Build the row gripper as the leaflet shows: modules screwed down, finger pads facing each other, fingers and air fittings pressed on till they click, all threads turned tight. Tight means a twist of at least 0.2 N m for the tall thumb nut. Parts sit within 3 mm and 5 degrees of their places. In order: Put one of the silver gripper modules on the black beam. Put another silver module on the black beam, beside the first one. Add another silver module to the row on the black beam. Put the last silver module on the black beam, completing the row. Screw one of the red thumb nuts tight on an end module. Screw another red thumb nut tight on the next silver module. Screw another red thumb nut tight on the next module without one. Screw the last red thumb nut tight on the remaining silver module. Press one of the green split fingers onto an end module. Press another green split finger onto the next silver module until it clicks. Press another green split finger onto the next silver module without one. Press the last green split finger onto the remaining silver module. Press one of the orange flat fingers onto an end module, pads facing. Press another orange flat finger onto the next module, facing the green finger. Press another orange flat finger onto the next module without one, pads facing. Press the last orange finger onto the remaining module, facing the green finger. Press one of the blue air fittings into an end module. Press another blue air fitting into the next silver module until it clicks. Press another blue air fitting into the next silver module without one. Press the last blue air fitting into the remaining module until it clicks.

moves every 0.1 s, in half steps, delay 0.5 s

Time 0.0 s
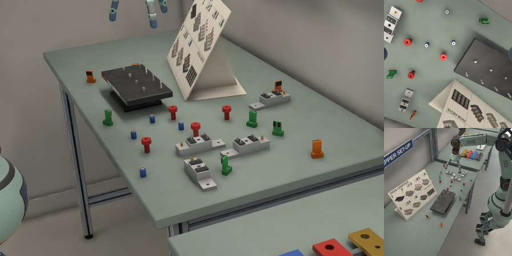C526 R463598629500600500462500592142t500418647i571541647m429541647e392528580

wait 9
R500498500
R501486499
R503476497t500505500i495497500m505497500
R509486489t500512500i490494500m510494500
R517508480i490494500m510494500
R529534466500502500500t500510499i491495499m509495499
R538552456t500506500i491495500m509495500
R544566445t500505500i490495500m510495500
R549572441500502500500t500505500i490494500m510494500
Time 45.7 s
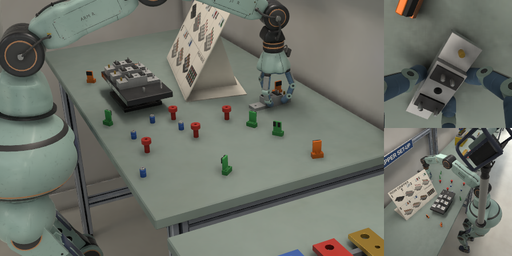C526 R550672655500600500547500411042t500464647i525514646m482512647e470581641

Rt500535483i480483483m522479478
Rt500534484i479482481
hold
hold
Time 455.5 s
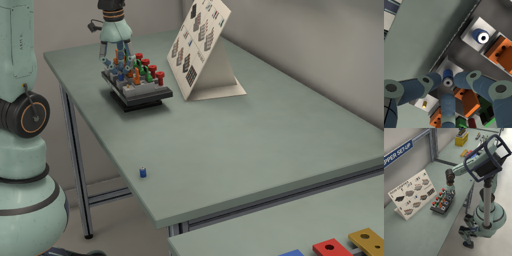C526 R438647667500600501588500547017t500484646i513507647m485509646e393555599

Rt500505500i496498499m504498500
Rt500505500m505498500
Ri497498499m505497500
Rt500503499i496497498m503498499
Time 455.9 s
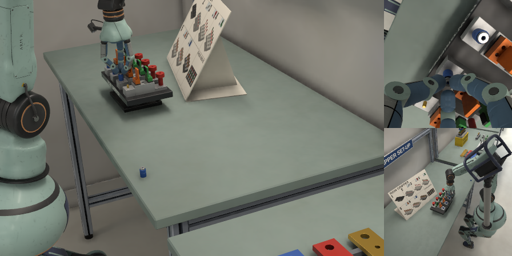C526 R438647667500600501588500547005t500489646i508504647m489506647e393555599

Rt500507496i490494495m508495495
Rt500511494i486492492m512493492
Rt500513493i484490489m514492490
Rt500511494i486491491m512493492
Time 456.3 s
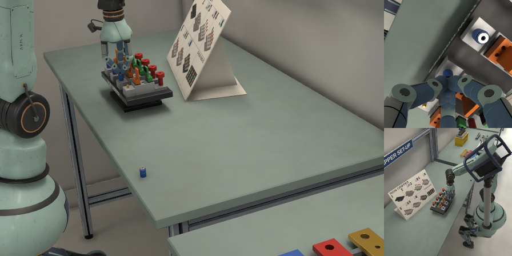C526 R438647667500600501588500547000t500493648i507504648m492505648e393555599

R500504500t500516491i479487485m519489487
R500510500t500523485i471482475m527484477
R500514500t500526482i467480470m531482473
R499520499t500527481i467480469m531482471
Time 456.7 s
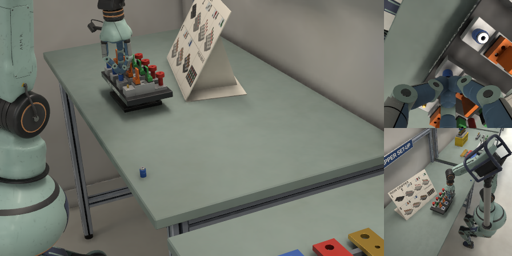C526 R438647667500600501588500547000t500494647i505504648m494504647e393555599

R499522499
R499522499
R499524499
hold
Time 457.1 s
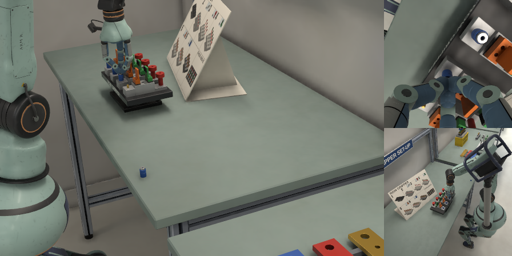C526 R439647667500600501588499547000t500494647i505503647m494504647e393555600

R500526497
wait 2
R500496500t500526482i467481471m531482473
R500494500t500518488i476486481m523487482
R499494499t500497497i498498494m502499495
Rt500486500i512506499m489506500
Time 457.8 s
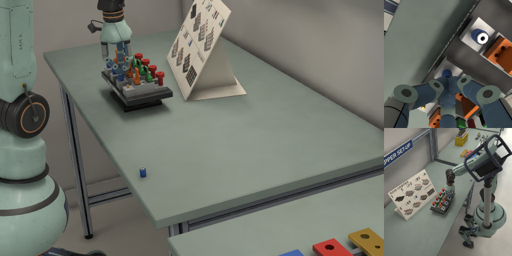C526 R438648667501600502588499547000t500495647i505503647m494504647e393555599

Rt500485501i513507500m488507501
hold
Rt500495500
hold
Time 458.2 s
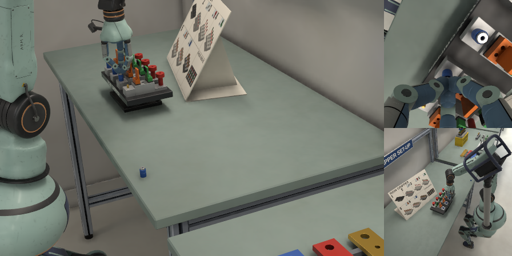C526 R438647667500600501588500547000t500494646i505504647m494504646e393555599

hold
R500502500499500501500
R500514500
R500526500497498500500
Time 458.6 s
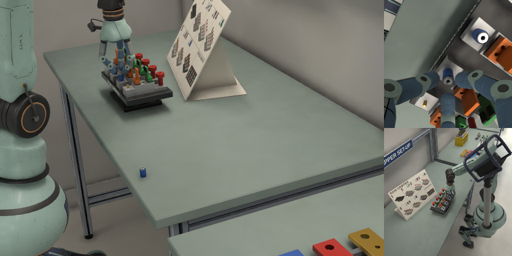C526 R438647667500600501588500547025t500479647i517510647m483510647e393555599

R500530500
R500528500499500501500
R500516500
R500506500m499502500
hold
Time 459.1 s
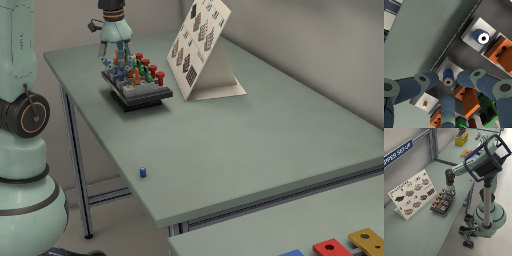C526 R438649667499600500588501547026t500479646i518510647m482510647e394555601

Rt500504500i495497499m504500500
Ri495497500
Rt500504501
Rt500504500i496497500m504499500
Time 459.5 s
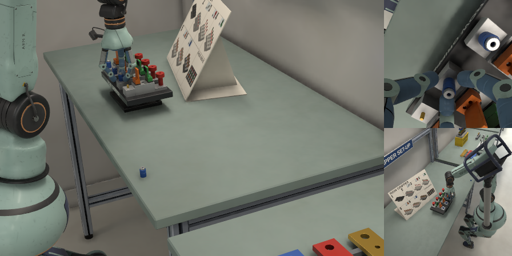C526 R438653667499600498588502547025t500479646i518510647m483508646e395555602

Rt500505500i496497500m504499500
Rt500505500i495497500
Rt500505500i500500499m500501500
Rt500503498i495497497m504498498
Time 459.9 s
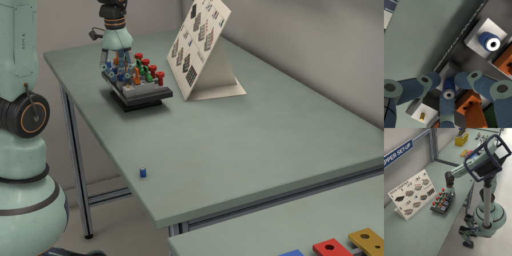C526 R438653667499600499588501547017t500483646i514508647m486507646e395555602

Rt500508495i488493492m512494493
Rt500512492i481489488m518490489
Rt500513492i480488487m519490488
Rt500513493m518491489
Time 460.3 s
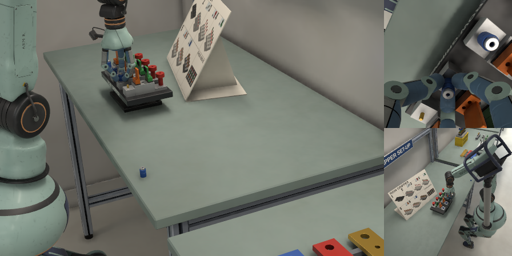C526 R438653667499600499588501547012t500487647i512507647m487507647e395555602

Ri481489488
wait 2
R500498500
R500496500
hold
